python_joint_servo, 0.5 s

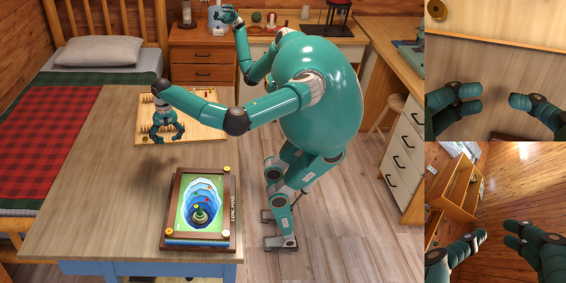R joints 45 24 67 115 -56 83 97, 381 -382 1189, 40 73 56, -88 12 47, 20, tips 0 -20 145, 12 18 147, -12 18 147. L joints 95 67 -61 82 -89 95 -129, 575 287 908, -2 0 -100, -97 -23 2, 29, tips 0 24 129, 12 -22 130, -12 -22 131. Torso joints 412. Base. Camera 375 1360 1765, 2 -78 -62, -100 -3 0
right.servo_j([0.783, 0.420, 1.163, 2.001, -0.980, 1.449, 1.686])
right.gripper.move(0.020)
right.move_thumb(0.000, -0.020, 0.145)
right.move_index(0.012, 0.018, 0.147)
right.move_middle(-0.012, 0.018, 0.147)
left.servo_j([1.665, 1.161, -1.071, 1.435, -1.558, 1.667, -2.258])
left.gripper.move(0.029)
left.move_thumb(0.000, 0.024, 0.129)
left.move_index(0.012, -0.022, 0.130)
left.move_middle(-0.012, -0.022, 0.131)
torso.move(0.412)
base.move(0.000, 0.000, 0.000)

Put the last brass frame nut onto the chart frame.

right.gripper.move(0.021)
left.servo_j([1.817, 0.749, -1.141, 0.822, -1.662, 1.638, -2.593])
left.move_index(0.012, -0.023, 0.130)
